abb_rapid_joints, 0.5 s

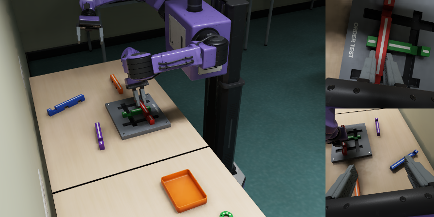R joints 129 83 53 110 123 72 -99, 474 -247 260, 15 80 -58, 98 -6 17, 94. L joints 91 7 69 108 50 120 154, 318 37 46, -3 47 -88, 100 7 0, 19. Torso joints 677. Base. Camera 633 1354 936, -25 -79 -57, -95 32 -3
T_ROB_R: MoveAbsJ [129.5,82.8,52.8,109.8,123.0,72.4,-98.9], vmax, fine, tool0;
T_ROB_R: g_MoveTo 94.0;
T_ROB_L: MoveAbsJ [90.6,6.8,69.4,107.8,50.4,120.2,154.2], vmax, fine, tool0;
T_ROB_L: g_MoveTo 19.0;
Set_torso [677.3];
Set_base [0.0,0.0,0.0];

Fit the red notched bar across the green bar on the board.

T_ROB_R: MoveAbsJ [129.5,82.7,52.8,109.8,123.0,72.4,-98.9], vmax, fine, tool0;
T_ROB_L: MoveAbsJ [89.9,6.6,69.0,107.3,50.0,119.8,154.4], vmax, fine, tool0;
T_ROB_L: g_MoveTo 0.4;
